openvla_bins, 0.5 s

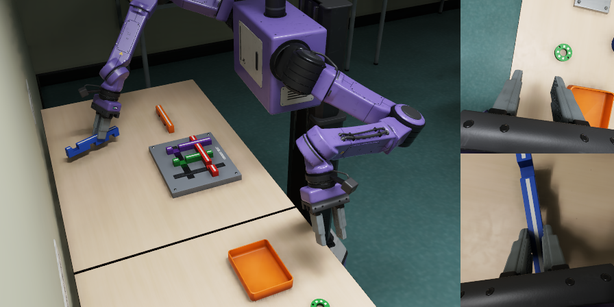R -433 -65 1665, -30 92 25, -70 -39 60, 19. L 227 186 1138, 18 96 19, -92 24 -30, 42. Base. Camera 936, -3 -82 -57

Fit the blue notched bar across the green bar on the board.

183 128 105 127 76 93 0 128 128 128 128 128 128 114 128 128 128
